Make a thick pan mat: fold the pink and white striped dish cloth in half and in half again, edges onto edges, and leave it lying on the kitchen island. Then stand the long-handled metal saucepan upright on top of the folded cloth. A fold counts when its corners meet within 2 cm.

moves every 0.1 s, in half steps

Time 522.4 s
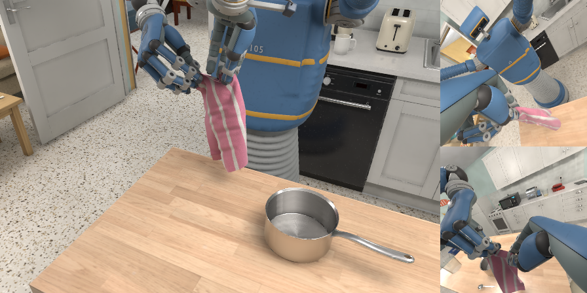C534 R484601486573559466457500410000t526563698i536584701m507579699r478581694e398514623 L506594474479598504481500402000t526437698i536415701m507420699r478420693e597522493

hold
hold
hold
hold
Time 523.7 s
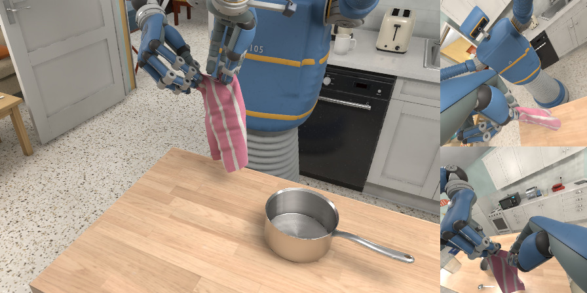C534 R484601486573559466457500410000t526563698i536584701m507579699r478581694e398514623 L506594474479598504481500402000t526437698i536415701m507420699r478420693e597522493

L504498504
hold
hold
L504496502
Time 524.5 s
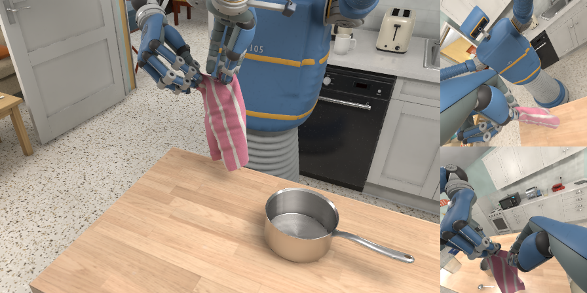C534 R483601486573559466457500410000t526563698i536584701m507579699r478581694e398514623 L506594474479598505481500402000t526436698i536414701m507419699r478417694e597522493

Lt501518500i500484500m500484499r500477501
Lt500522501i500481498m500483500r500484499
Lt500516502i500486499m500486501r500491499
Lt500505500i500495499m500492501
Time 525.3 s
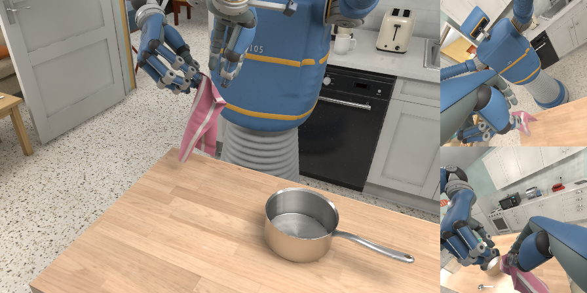C534 R483601486573559466457500409000t526563698i536584701m507579699r478581694e398514624 L507593473480598504482500402035t526455698i537395699m507395699r478394693e598522493

R504476500503500508500 L580440457501454486500
R504468500505500510500 L591440450501440486500
R502460496505500514500 L584460453503430488500
R499454494508500515500 L572484458505422489500
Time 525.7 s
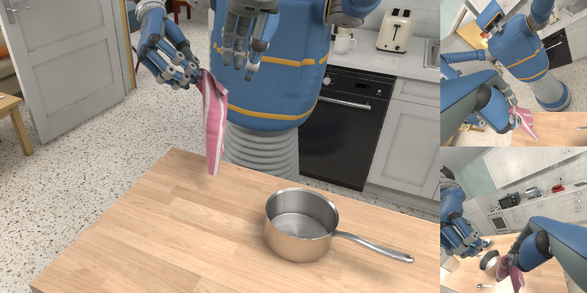C534 R483598486571562467458500409000t526563698i536584701m507579699r478581694e405506624 L519585466487599499511501401034t526455698i537395699m507395699r478394693e610517495

R497450492508500515500 L559504464505420489500
R495450492508500515500 L551512467507418489500
R495448492506500515500 L549512467505418491500
R495450492506500517500 L549512467505418491500
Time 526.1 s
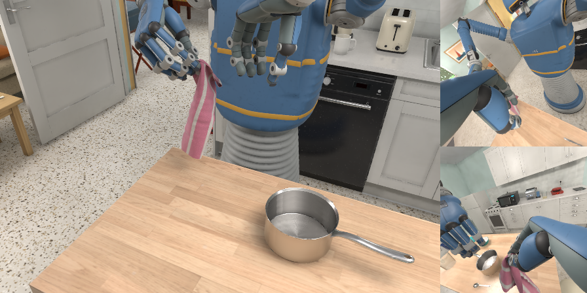C534 R482591485566569470458501409000t526563698i536584701m507579699r478581694e419493626 L528587459494600498553502415034t526455698i537395699m507395699r478394693e625514497

R495448492506500517500 L549512467505418493500
R497450492506502517500 L547512469505418493500
R497452494508502517500 L541516474508418495500
R499456494508502519500 L532520481510418497500
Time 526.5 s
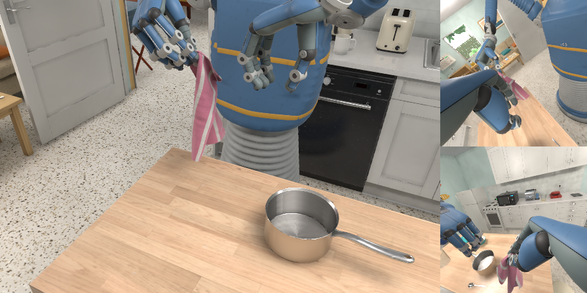C534 R482585484561574472458500409000t526563698i536584701m507579699r478581694e436482627 L535589454499600500582501443034t526455698i537395699m507395699r478394693e639510503

R501460494508502521500 L525526489512418499500
R501462494508502523500 L520528496514420501500
R504464496508500523500 L516530500516420502500
R504464496510502523500 L514530501517420504500
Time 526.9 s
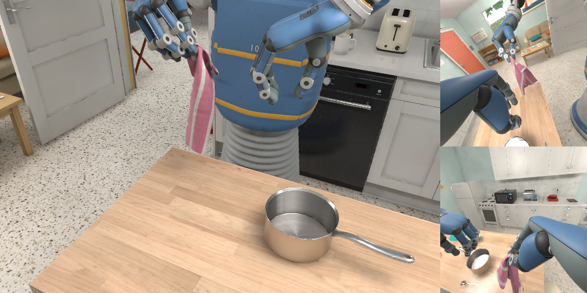C534 R481579482551583476457501410000t526563698i536584701m507579699r478581694e456474627 L540594452498600509599503490034t526455698i537395699m507395699r478394693e648506510

R504462496510502523500 L514532501517418504500
R504464496510502523500 L516532500514418503500
R506464495508500523500e586494477 L516532502514420503500
R504466496508500521500e548500481 L515532505516420502500
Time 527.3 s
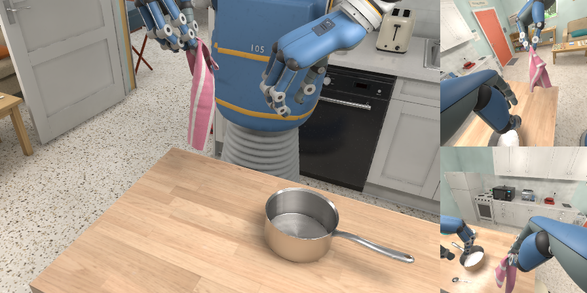C534 R482574481541589481457501410000t526563698i536584701m507579699r478581694e475471625 L542600452490598517593503535034t526455698i537395699m507395699r478394693e652499520

R502468496508502519500e522502482 L511536505519424506500
R500472496506502517500e514504482 L507542505523428512500
R500480496e506504483 L499552508529436523500
Re502504484 L493564511534446537500
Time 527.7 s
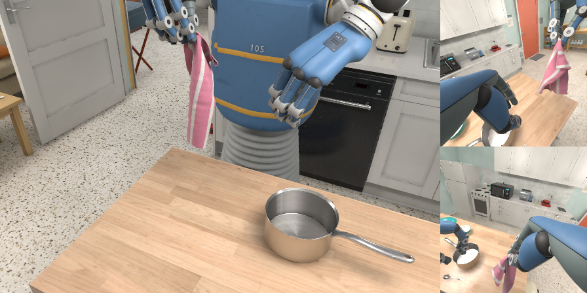C534 R481570481532594485456501410000t526563698i536584701m507579699r478581694e479471625 L542606453476594523571501570034t526455698i537395699m507395699r478394693e651493527

R502494500 L486572516539452548500
L484574516540456552500
L484562516533462547500
R499496506500500500500 L486548516526472536500
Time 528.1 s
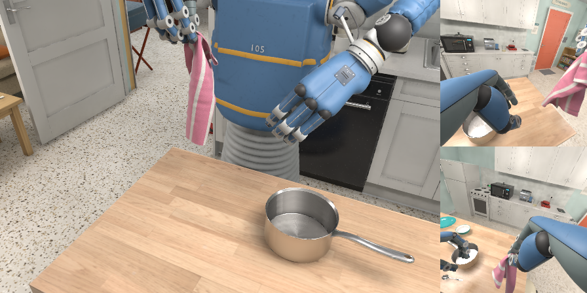C534 R482570480531594485456500410000t526563698i536584701m507579699r478581694e479471625 L539616455450581531553501585034t526455698i537395699m507395699r478394693e667510517

L489524513514482523500
L493510511507492511500
hold
hold
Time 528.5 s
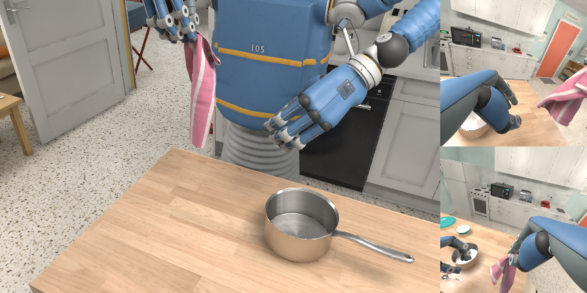C534 R482569480531594485456500410000t526563698i536584701m507579699r478581694e479471625 L536620456437571531544500590034t526455698i537395699m507395699r478394693e675520514

hold
hold
hold
R498496504
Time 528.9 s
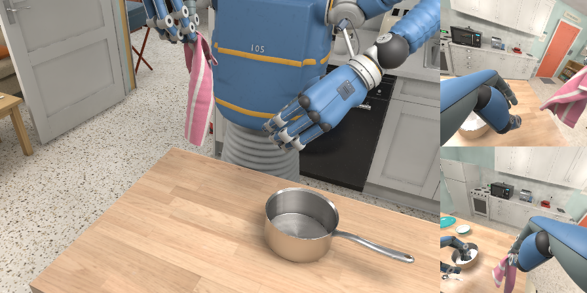C534 R482570480531594485456500410000t526563698i536584701m507579699r478581694e479471625 L537620456437571532544499590034t526455698i537395699m507395699r478394693e675521514

R495496507 L496496504
hold
hold
R496498504
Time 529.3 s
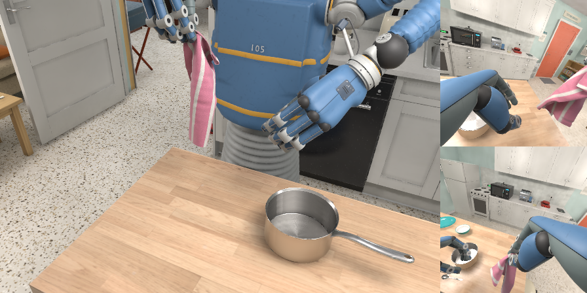C534 R481570480531594485456500410000t526563698i536584701m507579699r478581694e479471625 L536620456437571532544499590034t526455698i537395699m507395699r478394693e675520514

hold
hold
hold
hold
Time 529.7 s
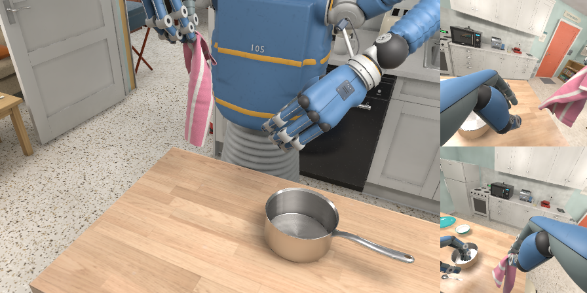C534 R481570480531594485456500410000t526563698i536584701m507579699r478581694e479471625 L536620456437571532544499590034t526455698i537395699m507395699r478394693e675520514

hold
hold
hold
hold
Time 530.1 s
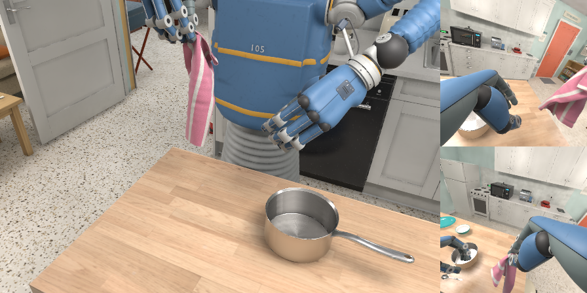C534 R481570480531594485456500410000t526563698i536584701m507579699r478581694e479471625 L536620456437571532544500590034t526455698i537395699m507395699r478394693e675520514

hold
hold
hold
hold
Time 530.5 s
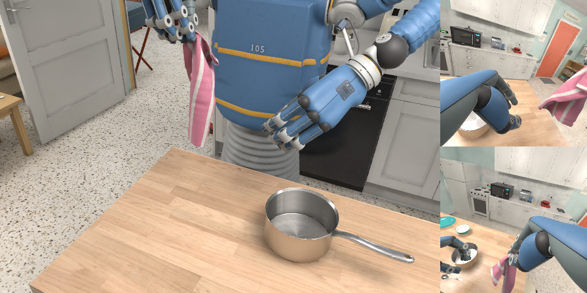C534 R481570480531594485456500410000t526563698i536584701m507579699r478581694e479471625 L536620456437571532544500590034t526455698i537395699m507395699r478394693e675520514

hold
hold
hold
hold
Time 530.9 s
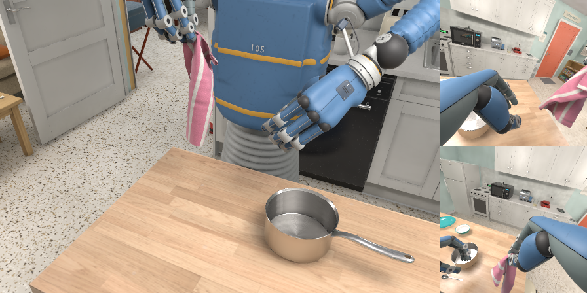C534 R481570480531594485456500410000t526563698i536584701m507579699r478581694e479471625 L536620456437571532544500590034t526455698i537395699m507395699r478394693e675520514

hold
hold
hold
hold
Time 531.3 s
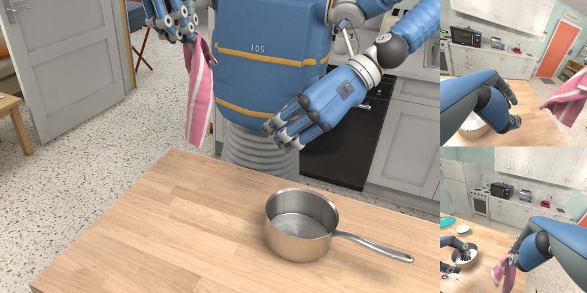C534 R481570480531594485456500410000t526563698i536584701m507579699r478581694e479471625 L536620456437571532544500590034t526455698i537395699m507395699r478394693e675520514

hold
hold
hold
hold
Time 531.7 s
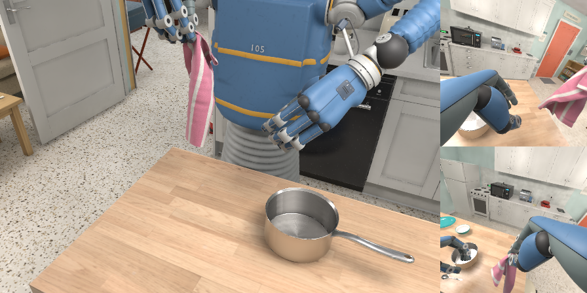C534 R481570480531594485456500410000t526563698i536584701m507579699r478581694e479471625 L536620456437571532544500590034t526455698i537395699m507395699r478394693e675520514

hold
hold
hold
hold
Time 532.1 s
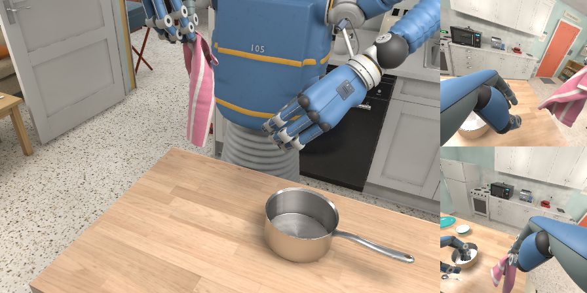C534 R481570480531594485456500410000t526563698i536584701m507579699r478581694e479471625 L536620456437571532544500590034t526455698i537395699m507395699r478394693e675520514

hold
hold
hold
hold
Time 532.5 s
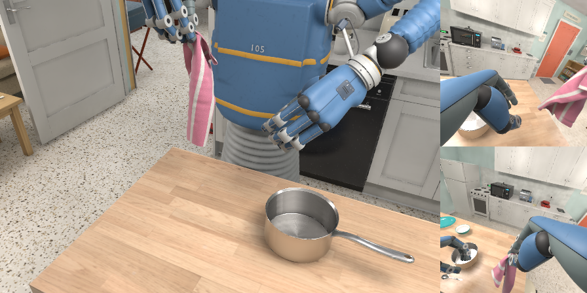C534 R481570480531594485456500410000t526563698i536584701m507579699r478581694e479471625 L536620456437571532544500590034t526455698i537395699m507395699r478394693e675520514

hold
hold
hold
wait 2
R496496498500508500500e500506482 L493498507500494504500t500502500i500498500m500498500r500498500
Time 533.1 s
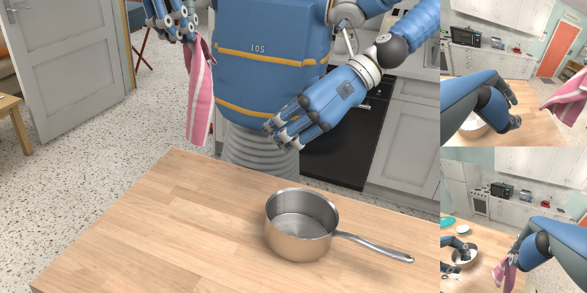C534 R481570480531594485456500410000t526563698i536584701m507579699r478581694e479471625 L536620456437571532544500590034t526455698i537395699m507395699r478394693e675520514

R491496493500520500500e506506479 L487502511501488510500t500504500i500496500m500496500r500496500
R487494487500532500500e515506474 L482506520500480518500
R484494482500542500500e529506469 L478508524500476522500
R482494478500548502500e542508463 L477510527501472526500
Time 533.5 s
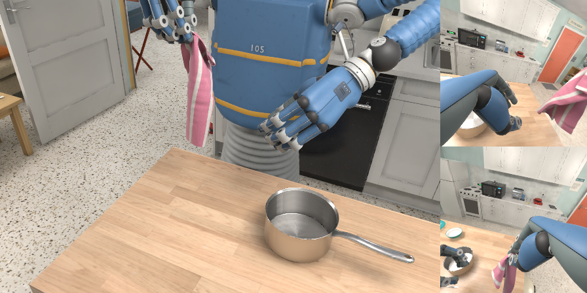C534 R479569478529594481444501417000t526563698i536584701m507579699r478581694e481471624 L533621458430566526536502593042t526459698i537391699m507391699r478391693e680528513

R479492476500550502500e556512458 L475510527501470526500e560646474
R479492474498550502500e569516453 L473512527503470528500e547646471
R477494474498550502500e579520448 L474510525503470528500e529630471
R479494476498550500500e578524442 L472510525501470528500e507604467
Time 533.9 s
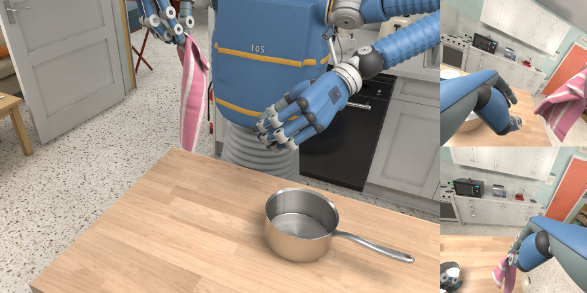C534 R476569473522594474424500435000t526563698i536584701m507579699r478581694e491472620 L529623460418556514520505598042t526459698i537391699m507391699r478390693e688548509

R479494474500552500500e572528436 L470508525501470530500e484578459
R479494474500552502500e561532431 L462508524501472528500
R479494474500552502500e551534426 L454508521503474528500
R479496474500550502500e540538423 L441510514503476526500
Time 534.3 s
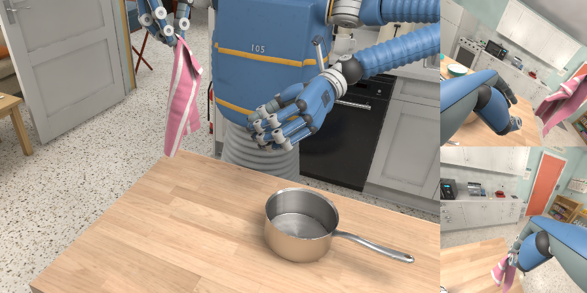C534 R473568468514594469409501459000t526564698i536585701m507579699r478581694e501476612 L524624462410543499502507600042t526459698i537391699m507391699r478390693e683558502

R479496474500550502500e528540421 L433512511503478526500
R479496474500550500500e518544418 L426512508502478524500
R481496472500550500500e505546413 L424512508501478524500
R481494472498550500500e498550408 L424510506500478522500
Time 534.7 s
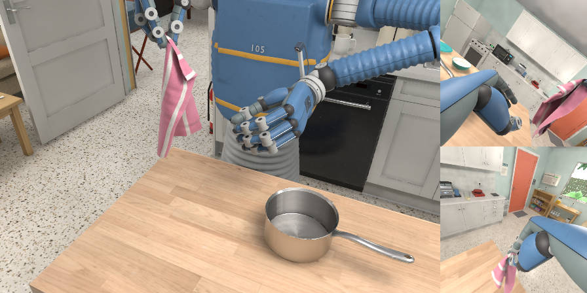C534 R469568464506594467402500483000t526564698i536585701m507579699r478581694e505481602 L515625462406533488489506599042t526459698i537391699m507391699r478390693e666563489

R483494472498550500500e488554403 L424510506500476522500
R483494474500550502500e481560399 L424510506502476522500
R483496474500548500500e475566396 L426512508502478522500
R484496478500540500500e474564406 L436510505502480520500
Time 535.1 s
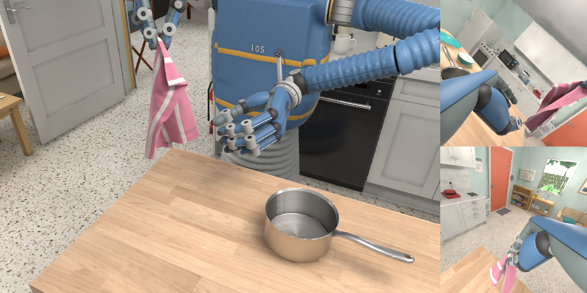C534 R466567459495594467401500514000t526564698i536585701m507579699r478581694e504489588 L502627462406520474474503597042t526459698i537391699m507391699r478390693e643571480

R486498483500530500500e474556422 L450508505500486516500
R491498493500518500500 L470502505
hold
hold
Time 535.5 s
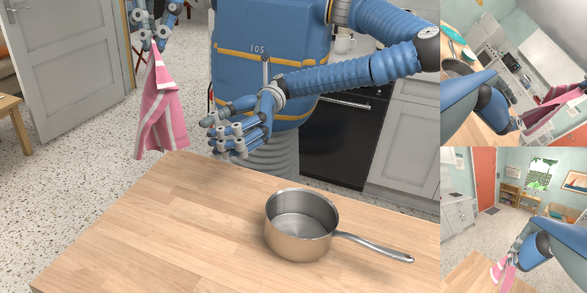C534 R464567456490594468404499528000t526564698i536585701m507579699r478581694e501494581 L495628462406514468468501595042t526459698i537391699m507391699r478390693e632577477

L498496504500500500500
hold
R496498502
hold
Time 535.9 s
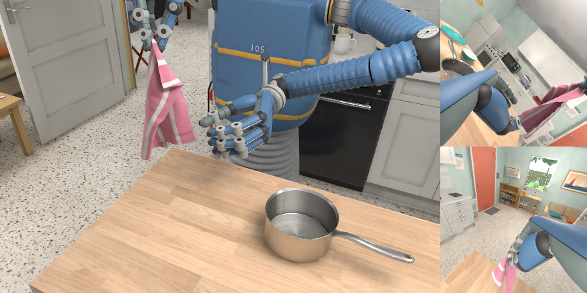C534 R464567456490594468404499528000t526564698i536585701m507579699r478581694e501494581 L495627462406514468468500595042t526459698i537391699m507391699r478390693e631577477

hold
R498496504498500500500
hold
hold
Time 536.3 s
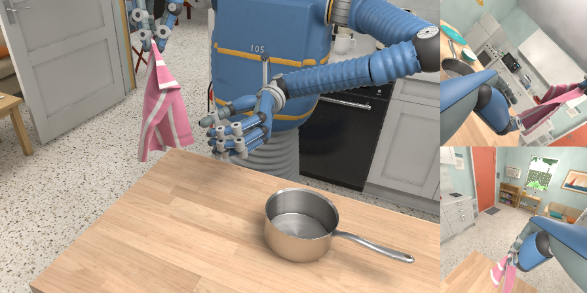C534 R464567456490594467404500527000t526564698i536585701m507579699r478581694e501494581 L495628462406514468468500595042t526459698i537391699m507391699r478390693e631577477

R499498506
hold
hold
hold
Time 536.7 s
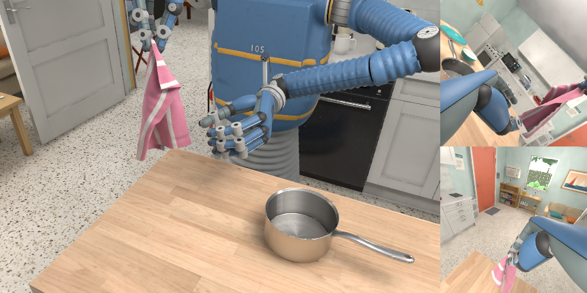C534 R464567456490594467404500527000t526564698i536585701m507579699r478581694e501494581 L495628462406514468468500595042t526459698i537391699m507391699r478390693e632577477

hold
hold
hold
hold
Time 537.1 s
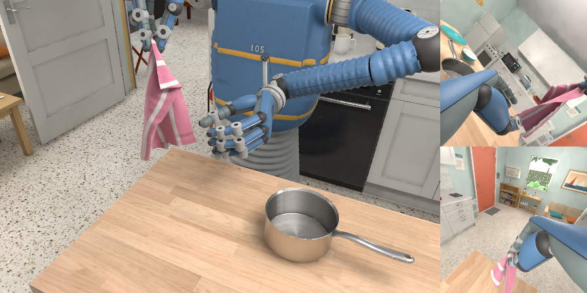C534 R464567456490594467404500527000t526564698i536585701m507579699r478581694e501494581 L495628462406514468468500595042t526459698i537391699m507391699r478390693e632577477

hold
hold
hold
hold
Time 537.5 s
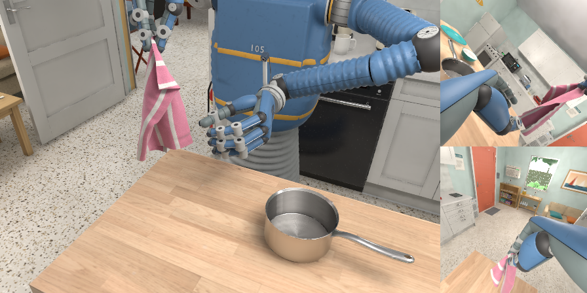C534 R464567456490594467404500527000t526564698i536585701m507579699r478581694e501494581 L495628462406514468468500595042t526459698i537391699m507391699r478390693e632577477

hold
hold
hold
hold
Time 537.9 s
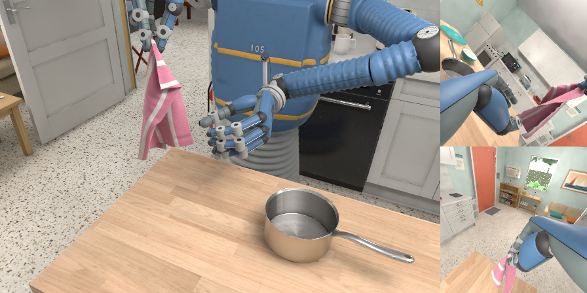C534 R464567456490594467404500527000t526564698i536585701m507579699r478581694e501494581 L495628462406514468468500595042t526459698i537391699m507391699r478390693e632577477

hold
hold
hold
hold
